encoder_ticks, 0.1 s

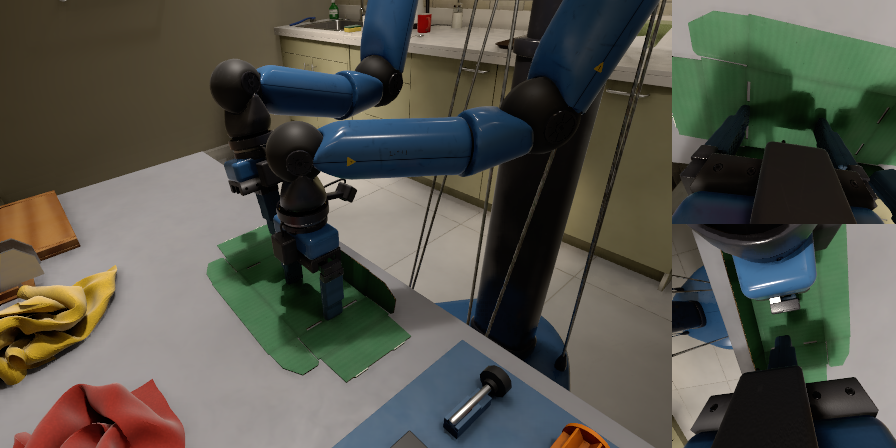R joints -9 11 96 15 -105 -78, 487 -94 872, -1 25 -97, 100 3 0, 0. L joints -26 17 78 0 -95 27, 496 17 814, 1 0 -100, 3 -100 0, 94. Torso joints 715. Base. Camera 721 436 1229, -47 -71 -53, -81 58 -6
1943,2168,3145,2215,857,1158,0,1757,2242,2937,2044,969,2357,94,715,0,0,2048

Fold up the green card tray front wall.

1941,2268,3003,2189,892,1139,0,1756,2246,2900,2039,992,2350,94,714,0,0,2048
